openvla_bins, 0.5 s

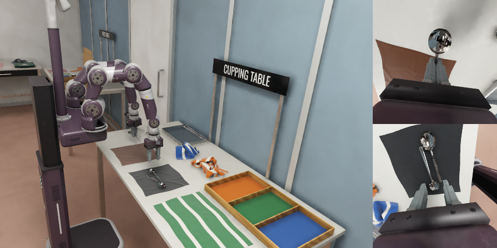R -183 192 1575, -5 93 36, -85 15 -50, 40. L -368 76 2001, -5 93 37, 81 -17 56, 5. Base. Camera 885, 6 -93 -36

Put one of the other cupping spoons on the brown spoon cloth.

128 128 128 128 128 128 110 134 164 60 129 118 126 0 128 128 128
